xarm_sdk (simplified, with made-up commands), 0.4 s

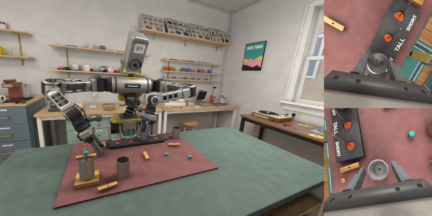R 455 -236 894, -1 50 -86, 100 1 0, 72. L 372 17 914, 9 -30 -95, -96 -27 0, 51. Base. Camera 1206 -222 1269, -90 38 -22, 38 92 6
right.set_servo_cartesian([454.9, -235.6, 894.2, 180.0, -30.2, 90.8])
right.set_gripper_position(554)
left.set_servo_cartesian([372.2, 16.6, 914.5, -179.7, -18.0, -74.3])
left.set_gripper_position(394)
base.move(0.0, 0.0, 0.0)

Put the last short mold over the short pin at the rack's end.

right.set_servo_cartesian([454.9, -235.6, 890.2, 180.1, -30.1, 90.3])
left.set_servo_cartesian([372.2, 16.6, 905.5, -179.6, -18.1, -74.4])
left.set_gripper_position(351)
base.move(-0.1, 0.0, 0.0)
